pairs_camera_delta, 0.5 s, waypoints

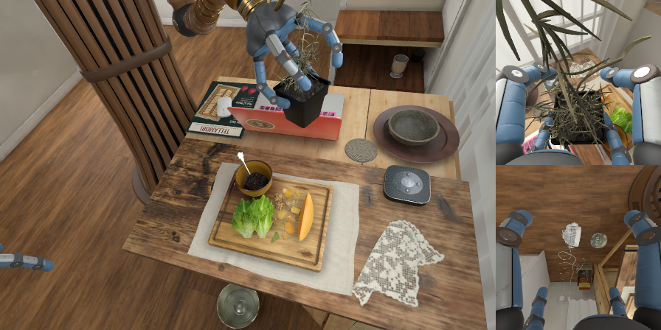R -525 261 603, 14 59 79, 88 -44 18, 195, tips 0 -110 179, 109 0 179, 0 109 179, -109 0 179. L 129 -179 623, 61 79 3, -34 30 -89, 111, tips 0 64 179, 64 0 179, 2 -68 179, -68 2 179. Camera 779, -14 -59 -79

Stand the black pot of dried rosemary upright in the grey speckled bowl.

R: position x=+0 y=+0 z=+0 | L: position x=+111 y=-58 z=+23 rotation rx=-0.9 ry=-4.7 rz=-6.3 grip=-15 thumb thumb_x=+0 thumb_y=+0 thumb_z=+0 index index_x=+0 index_y=+0 index_z=+0 middle middle_x=-26 middle_y=+40 middle_z=-14 ring ring_x=+40 ring_y=-27 ring_z=-14
